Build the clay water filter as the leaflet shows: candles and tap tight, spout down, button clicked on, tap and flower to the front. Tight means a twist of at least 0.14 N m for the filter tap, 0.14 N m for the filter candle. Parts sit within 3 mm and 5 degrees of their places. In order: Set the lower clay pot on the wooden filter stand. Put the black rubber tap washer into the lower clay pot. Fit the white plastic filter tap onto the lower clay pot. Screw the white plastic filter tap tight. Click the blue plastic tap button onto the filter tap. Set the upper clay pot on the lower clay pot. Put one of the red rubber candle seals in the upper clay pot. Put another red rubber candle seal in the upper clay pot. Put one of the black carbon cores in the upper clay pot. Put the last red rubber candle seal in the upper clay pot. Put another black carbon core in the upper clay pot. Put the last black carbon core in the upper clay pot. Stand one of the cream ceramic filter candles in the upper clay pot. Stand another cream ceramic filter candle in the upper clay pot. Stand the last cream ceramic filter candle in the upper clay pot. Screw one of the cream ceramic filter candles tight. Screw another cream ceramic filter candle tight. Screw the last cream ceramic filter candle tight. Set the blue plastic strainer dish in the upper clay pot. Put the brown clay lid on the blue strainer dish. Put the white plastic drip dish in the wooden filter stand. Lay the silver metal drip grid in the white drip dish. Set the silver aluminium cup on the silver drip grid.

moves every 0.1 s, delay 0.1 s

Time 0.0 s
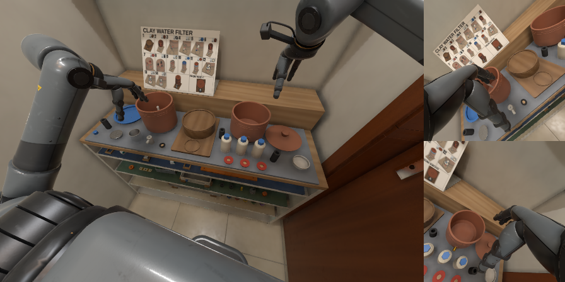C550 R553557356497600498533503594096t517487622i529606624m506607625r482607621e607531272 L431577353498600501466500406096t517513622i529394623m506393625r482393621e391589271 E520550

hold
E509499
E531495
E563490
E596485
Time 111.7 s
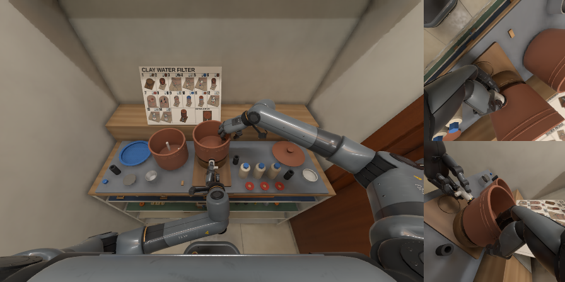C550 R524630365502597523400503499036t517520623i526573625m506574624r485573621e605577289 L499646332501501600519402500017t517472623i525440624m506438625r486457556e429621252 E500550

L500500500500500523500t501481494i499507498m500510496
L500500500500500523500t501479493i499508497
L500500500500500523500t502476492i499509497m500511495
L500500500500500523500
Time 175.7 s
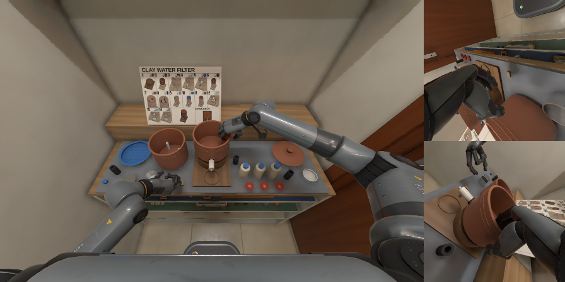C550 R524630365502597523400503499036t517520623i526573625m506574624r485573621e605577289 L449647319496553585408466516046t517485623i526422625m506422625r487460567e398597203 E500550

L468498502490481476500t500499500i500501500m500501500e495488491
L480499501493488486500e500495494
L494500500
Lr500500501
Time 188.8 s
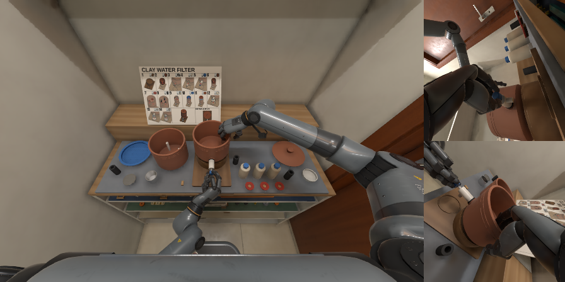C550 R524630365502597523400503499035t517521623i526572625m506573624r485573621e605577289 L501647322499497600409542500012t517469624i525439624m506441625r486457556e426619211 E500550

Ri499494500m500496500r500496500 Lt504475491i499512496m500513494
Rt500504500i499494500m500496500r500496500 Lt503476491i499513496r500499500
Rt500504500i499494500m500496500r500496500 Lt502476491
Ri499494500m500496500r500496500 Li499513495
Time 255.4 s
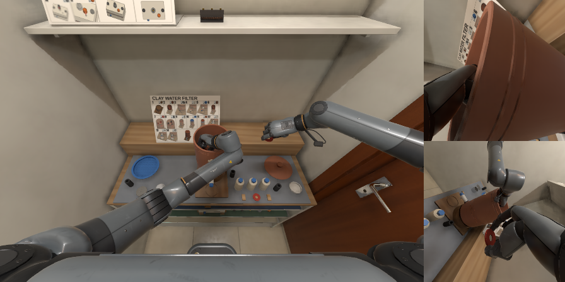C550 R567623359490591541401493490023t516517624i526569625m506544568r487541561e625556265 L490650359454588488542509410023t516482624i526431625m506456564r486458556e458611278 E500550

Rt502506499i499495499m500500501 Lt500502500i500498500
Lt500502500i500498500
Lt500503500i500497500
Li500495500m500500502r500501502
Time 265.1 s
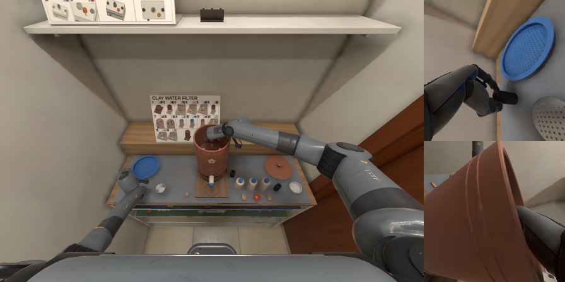C550 R501650377490591541401493490024t516517624i526571625m506544569r487541561e587581299 L374701339454588490542511410012t516475624i525437625m506456564r486458557e416618243 E500550

Rt500497500i500502500
Rt500497500i500503500
Rt500498500i500504500m500500501r500500501
Rt500501500m500500503r500499503
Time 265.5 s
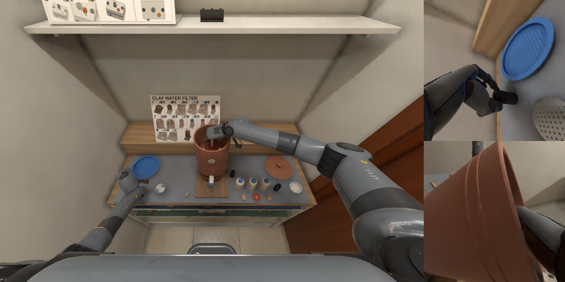C550 R501650377490591541401493490029t516514624i526574625m506544569r487541561e587581299 L374701339454588490542511410012t516475624i525437625m506456564r486458557e416618243 E500550

Rt501502500m500500504r500499504
Ri500501500m500500504r500499504
Rm500500503
Rr500500502
R500498500
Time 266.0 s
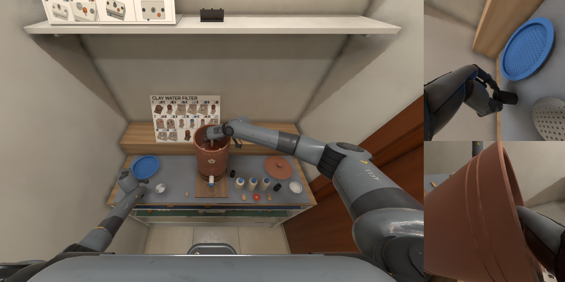C550 R501650377490591541401493490028t517515624i526576625m506544574r487540566e587581299 L374701339454588490542511410012t516475624i525437625m506456564r486458557e416618243 E500550

R500496500
R500493500
R500490500
R501486500
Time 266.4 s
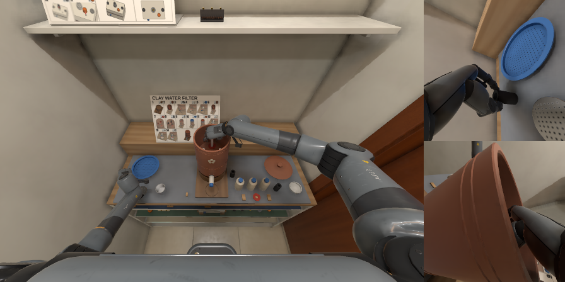C550 R501648377490591541401493490028t517515624i526576625m506544575r487540567e588579299 L374701339454588490542511410012t516475624i525437625m506456564r486458557e416618243 E500550

R500482499
R500479500
R500477500
R501475500i500501500
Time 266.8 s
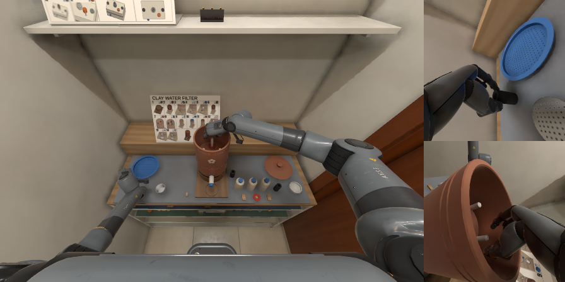C550 R501640377490590541401493490028t517515624i526576625m506544575r487540567e590576300 L374701339454588490542511410012t516475624i525437625m506456564r486458557e416618243 E500550

R501473500
R502472500e507485501
R504471500e508484501
R509475497t500499500i500501500e511487497
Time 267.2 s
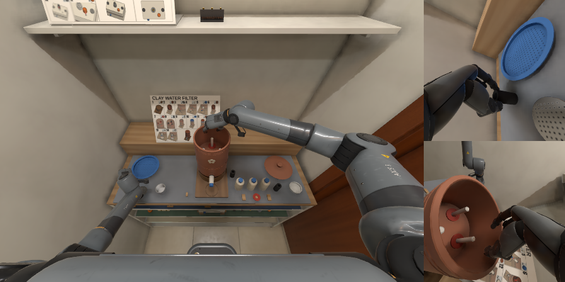C550 R502628377490590541401493490028t517515624i526577625m506544575r487540567e594570300 L374701339454588490542511410012t516475624i525437625m506456564r486458557e416618243 E500550

R516479494e516489493
R525486491500499500500t500498500i500502500e520491488
R532492489500498500500e524493483
R537497487i500502500e525493480
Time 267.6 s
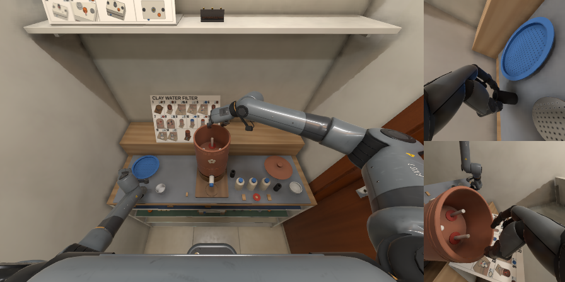C550 R511620374490590542401493489030t517514624i526578625m506544575r487540567e603566295 L374702339454588490542511410012t516475624i525437625m506456563r486458557e417618243 E500550

R540500486499498500500e526494477
R540502485t500498500i500502500e524494476
R539504484500498500500e523494475
R537507483500498500500
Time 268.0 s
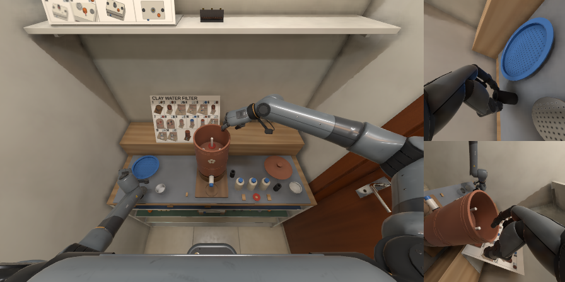C550 R528620368488590541401493487032t517513624i527580625m506544575r487540567e614563284 L374702339454588490542511410012t516475624i525437625m506456563r486458557e416618243 E500550

R534513480499498500500
R530519478499498500500
R527524476500498500500
R524529474500497500500
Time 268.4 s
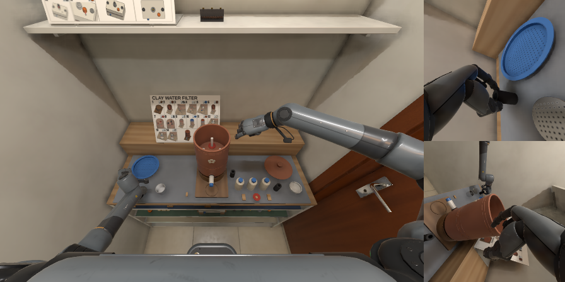C550 R542626359487590541402493484034t517512624i527581625m506544575r487540567e621562273 L374701339454588490542511410012t516475624i525437625m506456563r486458557e416618243 E500550

R522532472
R521533471499498500500
R521534471500497499500e507501482
R521534471500497499500e505501484
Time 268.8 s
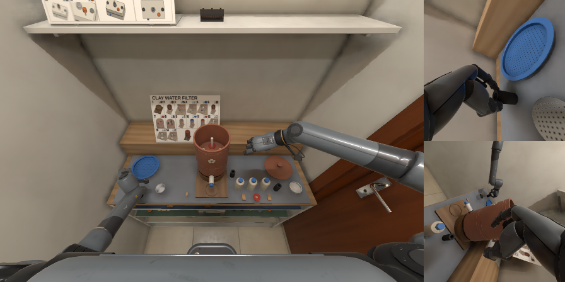C550 R552640347486590540402493481034t517512624i527581625m506544575r487540567e625563264 L374701339454588490542511410012t516475624i525437625m506456563r486458557e416618243 E500550

R520533472500497500500e504504484 Lt504490498m500499500r500499500
R519533473500497500500
R517536474499498500500
R514537476499498500500
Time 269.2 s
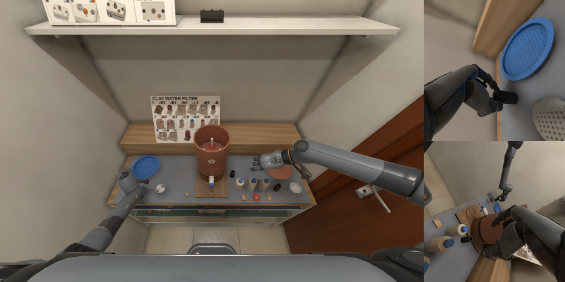C550 R561656335484590540403493476034t517512624i527581625m506544575r487540567e626567257 L374702339454588490542511410013t518475624i525437625m506455563r486457556e417618244 E500550

R512539477500497500500
R509541479500497500500e496520495
R507543482500498500500
R505542485500498499500 Lt501490497
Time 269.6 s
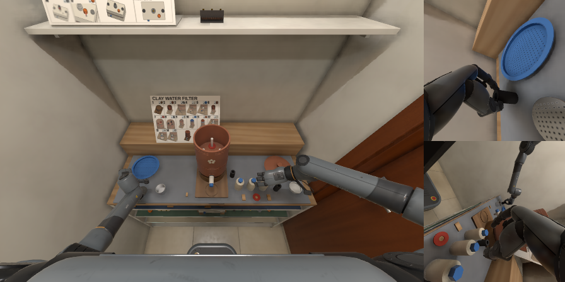C550 R566674325482590539404493472034t517512624i527581625m506544575r487540567e625576254 L374702339454588490542511410013t518475624i525437625m506455563r486457556e416618243 E500550

R504539489
R503535493500499500500
R501531496e489521504
R500528498
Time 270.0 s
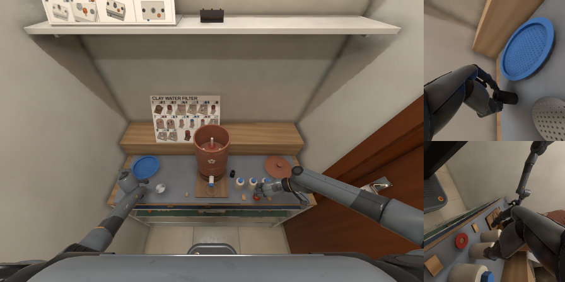C550 R568690321481590539405493470034t517512624i527581625m506544575r487540567e620587254 L374702339454588490542511410013t517475623i525437625m506455563r486457556e416618243 E500550

R501526502500500499500
R501524501
R500521500
R500518500
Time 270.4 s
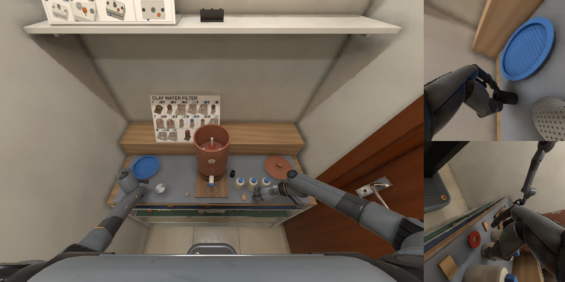C550 R568702321481590539405493470034t517512624i527581625m506544575r487540567e614595256 L374701339454588490542511410013t517475623i525437625m506455563r486457556e416618243 E500550

R500515501
R500512501
R500509500
R501507500
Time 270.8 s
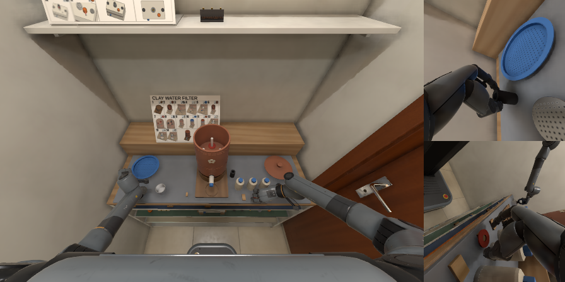C550 R568708321482590539405493470034t517512624i527581625m506544575r487540567e610599257 L374701339454588490542511410013t517475623i525437625m506455563r486457556e416618243 E500550

R500506500
R500505500
R500503500
R500501500
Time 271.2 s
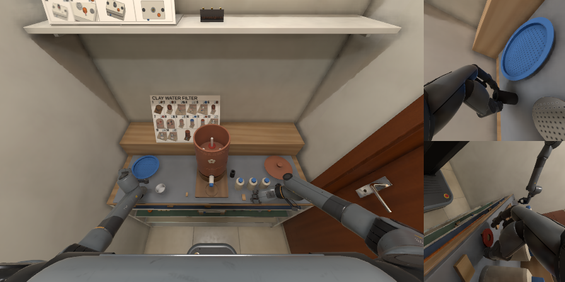C550 R568710321482590539405493470034t517512624i527581625m506544575r487540567e609601257 L374701339454588490542511410013t517475623i525437625m506455563r486457556e416618243 E500550

hold
hold
R500501500
hold
R499501500
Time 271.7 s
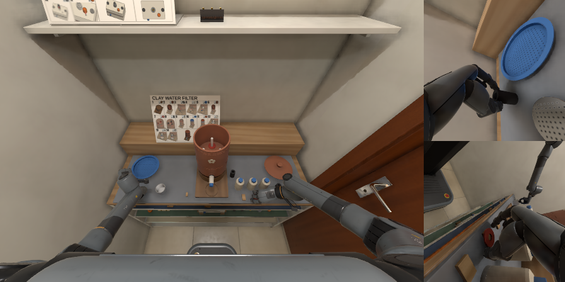C550 R568711321482590539405493470034t517512624i527581625m506544575r487540567e608601257 L374701339454588490542511410013t517475623i525437625m506455563r486457556e416618243 E500550

R499501500
R499501499
R500501499
hold
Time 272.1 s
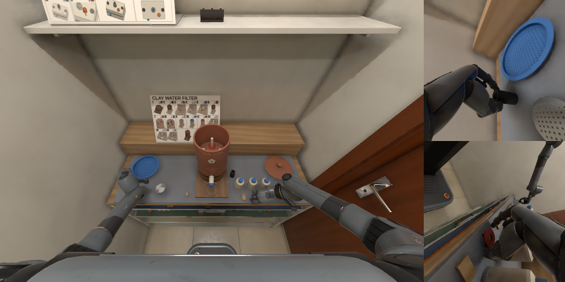C550 R568711321482590539405494470034t516512624i527581625m506544575r487540567e608601257 L374701339454588490542511410013t517475623i525437625m506455563r486457556e416618243 E500550

hold
Rt501505500i500495500
hold
Ri500495500
Rt500504500i499495500
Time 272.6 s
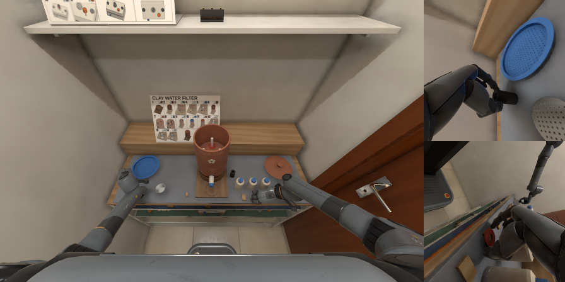C550 R568711321482590539405494470029t516515624i526576625m506544575r487540567e608601257 L374701339454588490542511410013t517475623i525437625m506455563r486457556e416618243 E500550

Rt500504500i499494500
Rt500505500i499494500
Rt501505500i500494500
Rt501502499i500498499
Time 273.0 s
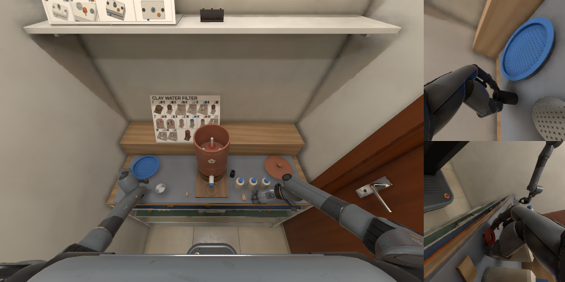C550 R568711321482590539405494470023t516517624i526570625m506544575r487540567e608601257 L374701339454588490542511410013t517475623i525437625m506455563r486457556e416618243 E500550

Rt501506499i499494499m500500499r500500499
Rt501510498i499491497m500500497r500500497
hold
Rt501511499i499490498m500500497r500500497 Lt501490498
Rt502507499i500493499m500500497r500500497
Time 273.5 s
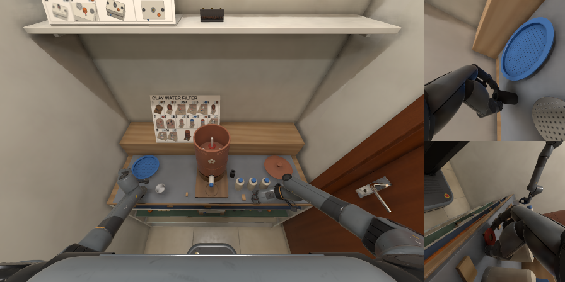C550 R568711321482590539405493470022t516518623i526570625m506544572r487540564e608601257 L374701339454588490542511410013t517475623i525437625m506455563r486457556e416618243 E500550

Rt502505500i500495500m500500497r500500497
Rm500500497
Rr500501498
Rt501505499r500501499
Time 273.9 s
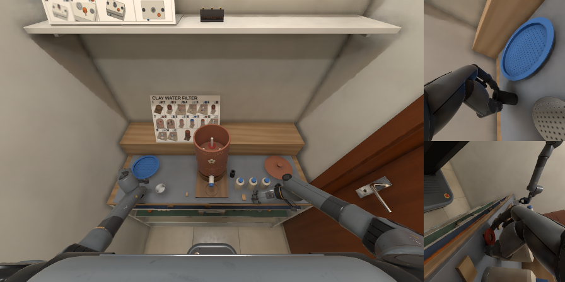C550 R568711321482590539405493470023t516518624i526570626m506544568r487540561e608601257 L374701339454588490542511410013t516475623i525437625m506455563r486457556e416618243 E500550

hold
hold
hold
R500499500 L500499500
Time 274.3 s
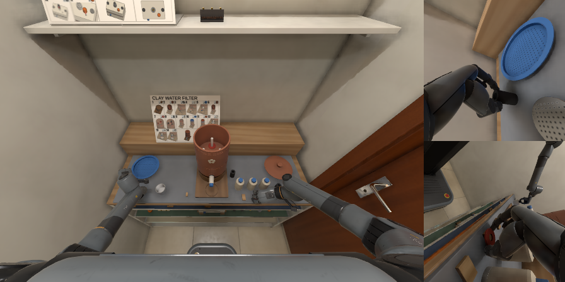C550 R568711321482590539405493470023t516518623i526570626m506544568r487541560e608601257 L374701339454588490542511410013t516475623i525437625m506455563r486457556e416618243 E500550

R500497500
R501494500 L500498500
R500491500e507491501 L500496499
R500486499 L500494499
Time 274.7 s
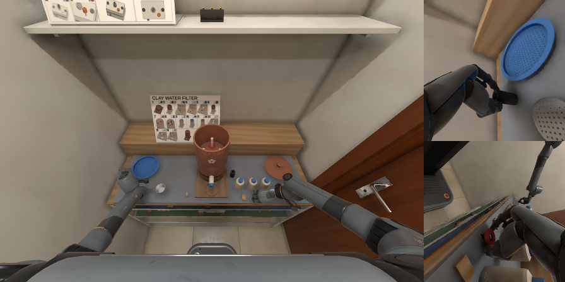C550 R568709321482590539405494470023t516518623i526570626m506544568r487541560e610599257 L375700339454588490541511410013t516475623i525437625m506455563r486457556e416618243 E500550

R500481500 L500493499
R499476500500501500500 L501490499
R499471500 L501487499
R500465500500502501500 L501484500
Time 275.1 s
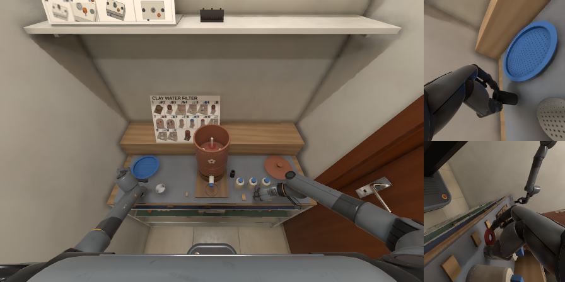C550 R568699321483590539404494471023t516518623i526570626m506544568r487541560e617592255 L375696338454588490542511410013t516475623i525437625m506455563r486457556e415618240 E500550

R499461500500502501500e519470495 L502482501
R497458503500503500500m500500501r500500501 L502481500
R496457507500505500500t500507499i499493498m500501500 L502480501
R494457512500507501500t500506499i500494498m500500499r500501500 L503480501
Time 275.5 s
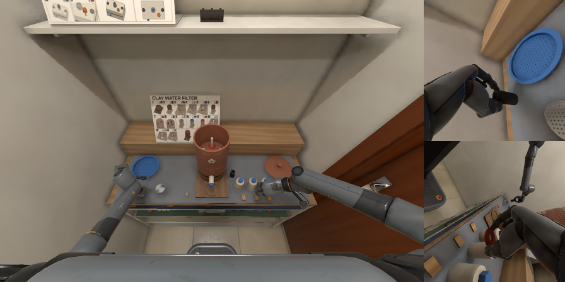C550 R567680322485590540403494477023t516518623i526570625m506544568r487541561e624578253 L376687339454588490541511410013t516475623i525437625m506455563r486457556e414617237 E500550

R491459516500508501500i499493498 L504480501
R489460521500510500500t501506500i499495499r500500499e506471509 L505480501e494496496
R488461524500512500500t502505500e504471512 L505480502t503490499
R488460526500512500500m500500501e502473512 L505480502
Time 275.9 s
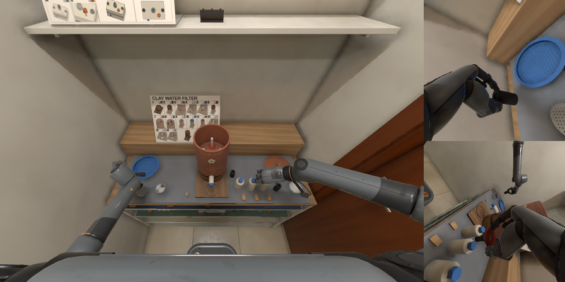C550 R562662331491590542401494492023t516518624i526570625m506544567r487542560e627565256 L378679339454588490541511410013t516475623i525437625m506455563r486457556e411616235 E500550

R488461526500512500500t502506500r500500501e500474513 L505480501
R488462526500512501500t501505500 L505480501
R488463524500512501500 L506480502
R487466521500513500500e500501499 L506481502
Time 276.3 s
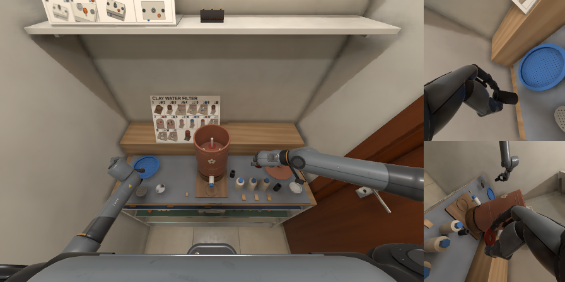C550 R557645342499591542401494510023t516517624i526570625m506544568r487542561e627555261 L380670340454588490541511410013t517475624i525437625m506455563r486457556e411616233 E500550

R486469519500514501500t500507499i499494499e501517492 L506482501
R486473516500515501500t500508499i499493499m500500499r500500499 L507483501
R486476514501516500500t501509498i500492498m500500498r500500498 L507483501
R485481511501518500500t502509499i500491498m500500497r500501497 L507483502
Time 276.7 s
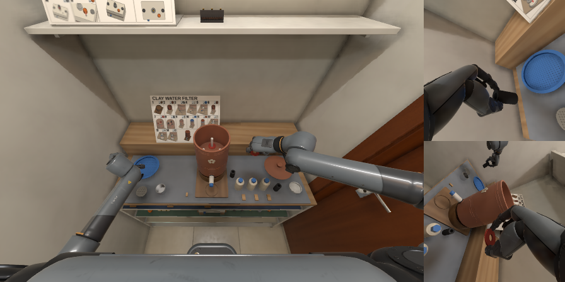C550 R551633349508591541405494532022t515518624i526570625m506544567r487542560e626565259 L383662341454588490542511410013t517475624i525437625m506455563r486457556e410616233 E500550

R483485508500519500500t502510498i499490497 L507485502
R483486507500519500500t502510499m500501498r500501498 L507486502
R483486507501519500500 L507485503
R483486506501518500500m500501499 L507485502
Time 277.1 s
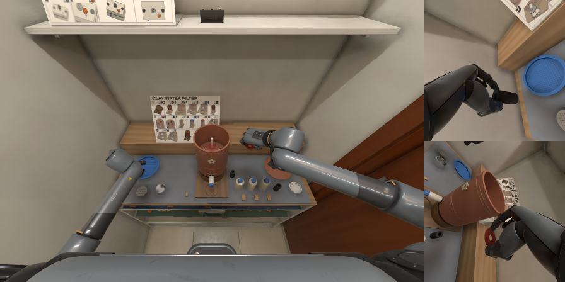C550 R544627352519591537418493558022t515518624i526569625m506545564r486543557e621580261 L386656342454588490541511410013t517475624i525437625m506455563r486457556e411616234 E500550

R482486506501518499500 L507485502
R482486506500518499500t502509499i499492498r500500499 L507486502
R482487506500518500500t502510499i499491498 L507486502
R482489506500518500500t502511498 L507486502
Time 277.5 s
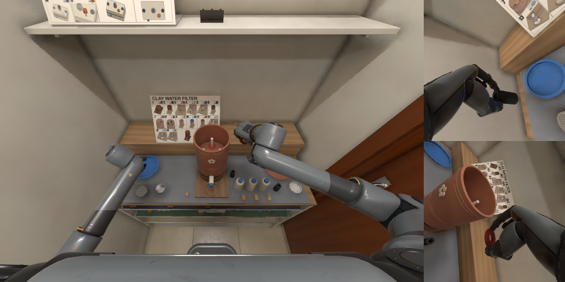C550 R536620355528591531438493578023t515518624i526569625m506545564r486543556e611591270 L389649342454588490541511410013t517475624i525437625m506455563r486457556e411616236 E500550

R483490505500519499500 L507486502
R484492504500518499500t502510499i499492498 L506487502
R485495504500518500500i499490498e471508524 L506489501
R485498503500518500500t502507499i499493498 L506490501
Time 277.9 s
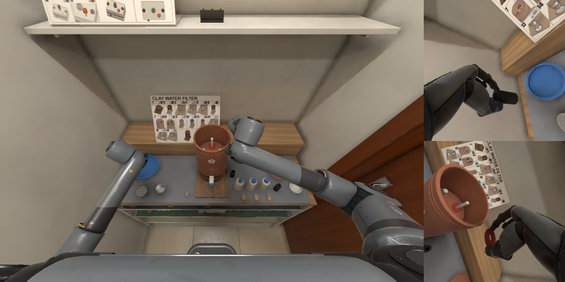C550 R529617356536591521462493592022t515518624i526569625m506545564r486543556e598596280 L392643343454588490541511410013t517475624i525437625m506455563r486457556e411616237 E500550

R486500503500518499500t502508499i499492498r500500501 L506490501
R487501503500518499500t502505499i500495499m500500501 L505491501
R486501502500518500500m500499502r500499502 L505491501
R486502502500518500500i500496499m500499503r500499503 L505491502e497498505
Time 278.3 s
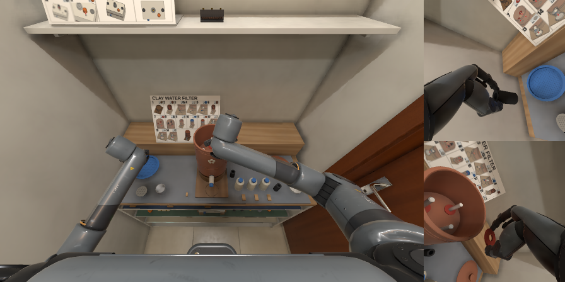C550 R523617357541591510489494599023t516518623i526569625m506545565r486543557e583599287 L395639344454588490542511410013t517475624i525437625m506455563r486457556e412616239 E500550

R487502503500518500500 L505491502
R487501503500518500500m500500502 L505491501
R487501503500518499500r500500501 L506491501
R487502503501517500500m500500501e452514494 L506491501
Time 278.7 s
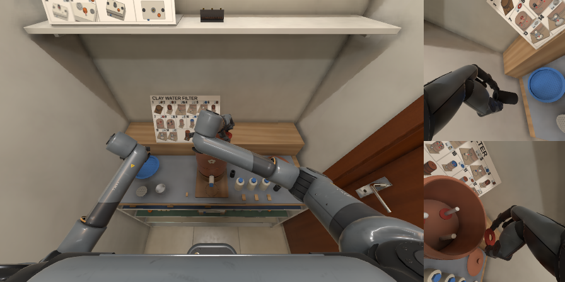C550 R517618358542591498518494598023t516518623i526570625m506544567r487542560e568600292 L397635344454588490542511410013t517475624i525437625m506455563r486457556e411616241 E500550

R488504502500516500500t501506500i500494499e443523481 L506491501
R491509499499514499500t501507500i500493499e455514484 L506491501
R493512500500511499500t500508499i499492498m500500499r500500499e473505492 L507490501
R495517501501507500500t501507499i500493499m500500498r500500498e488501498 L508489502
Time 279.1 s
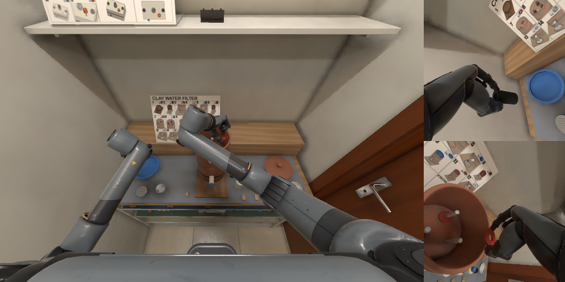C550 R513621358541590489538494592022t516518624i526570625m506544568r487542560e550606287 L400631345454588490542511410013t517475624i525437625m506455563r486457556e412616244 E500550

R498520502501503500500t501505499i500495499r500500499e497501499 L508489503
R500521502500501500500t502506499i500494499m500499500e499502497 L507490502
R499521500t501505500i499495499m500500501r500500501e499504496 L506492501
R498519499m500500502e500504496 L504494501
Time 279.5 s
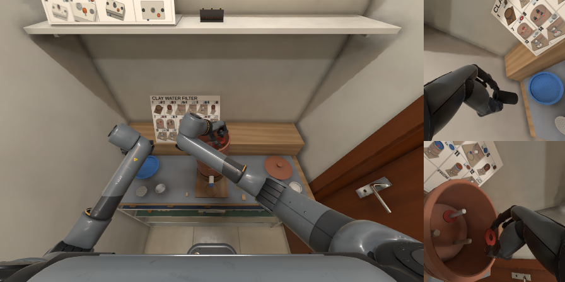C550 R511630359541590488541494591022t516518623i526570625m506544567r487542559e548607285 L402627346454588490542511410013t517475624i525437625m506455563r486457556e412616246 E500550

R499517499r500500501 L502495501
R500516500 L502496501
R501515500 L502497501
R501512500 L502498500
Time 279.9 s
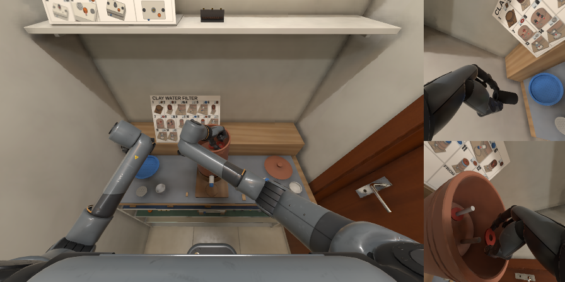C550 R511638359541590488541494591022t516518624i526570625m506544568r487542560e548608284 L403625347454588490542511410013t517475624i525437625m506455563r486457556e413616248 E500550

R500510500 L502498500
R500507499
R500504499
R500502500
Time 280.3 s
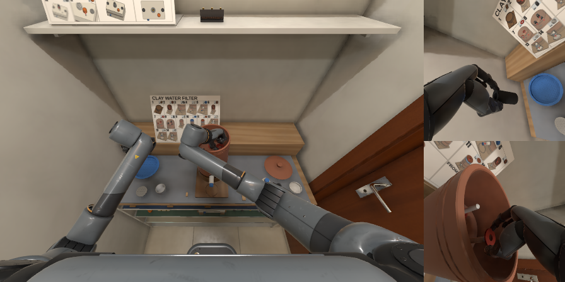C550 R511641359541590488541494591022t516518624i526570625m506544568r487542560e548609283 L404625347454588490542511410013t517475624i525437625m506455563r486457556e413616248 E500550

L501499500
hold
R501500500
hold
hold
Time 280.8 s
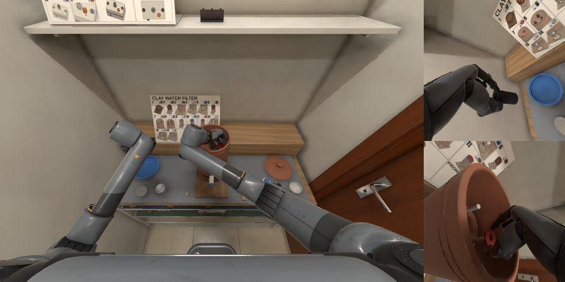C550 R511641359541591488541494591022t516518624i526570625m506544568r487542560e548609283 L404625347454588490542511410013t517475624i525437625m506455563r486457556e413616248 E500550

R500501499
R501501498
R501501498
R501502499
R500503499
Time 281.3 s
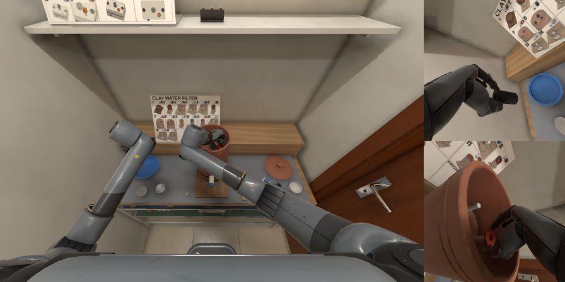C550 R511642358541591488541494591022t516518624i526570625m506544568r487542560e549609282 L404625347454588490542511410013t517475624i525437625m506455563r486457556e413616248 E500550

R500503499
R500503500
R500503500
R500503500
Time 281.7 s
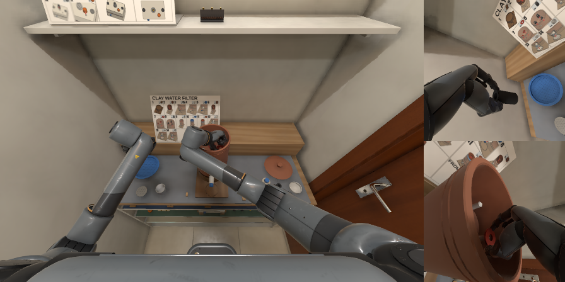C550 R511643358541590488541494591022t516518624i526570625m506544568r487542560e549610282 L404625347454588490542511410013t517475624i525437625m506455563r486457556e413616248 E500550

R500503500
R500503500
R500503500
R500504500
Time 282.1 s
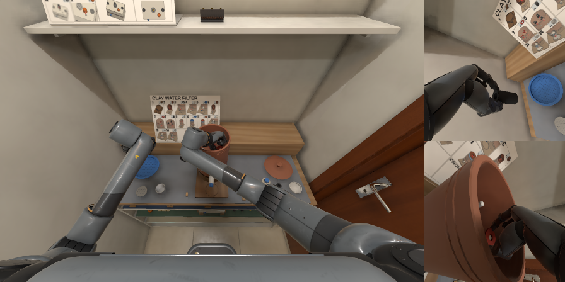C550 R511645358541590488541494591022t516518624i526570625m506544568r487542560e548610282 L404625347454588490542511410013t517475624i525437625m506455563r486457556e413616248 E500550

R500505499
R500505499
R500505499
R500505500
